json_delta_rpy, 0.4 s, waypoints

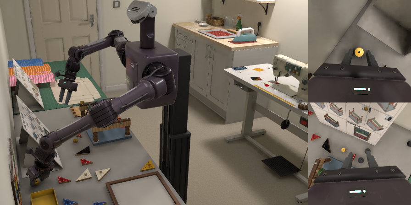R 417 -375 213, 37 21 -91, 50 -87 0, 42. L 628 59 19, 23 -39 -89, -86 -50 0, 42. Base. Camera 640 1441 997, -36 -84 -41, -92 39 1

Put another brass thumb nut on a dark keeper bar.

{"right": {"position": {"x": 0.0, "y": 0.1, "z": 0.0}}, "left": {"position": {"x": 0.5, "y": 0.0, "z": -1.4}, "rotation": {"roll": 0.1, "pitch": 0.1, "yaw": 0.0}, "grip": 0.00}, "base": {"forward": 0.0, "left": -0.1, "turn_left": 0.0}}
